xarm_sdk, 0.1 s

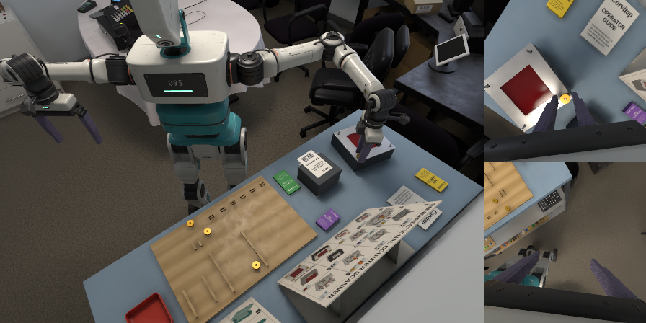R 329 -304 306, 0 0 -100, -1 -100 0, 128. L 196 653 91, 0 0 -100, 100 -3 0, 36. Base. Camera 905 325 930, -62 -11 -78, -8 99 -7
right.set_servo_cartesian([329.4, -304.0, 306.3, 179.8, -0.1, -0.5])
right.set_gripper_position(850)
left.set_servo_cartesian([196.1, 652.7, 90.6, 179.9, 0.0, 88.1])
left.set_gripper_position(240)
base.move(0.0, 0.0, 0.0)

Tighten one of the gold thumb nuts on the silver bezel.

left.set_gripper_position(258)
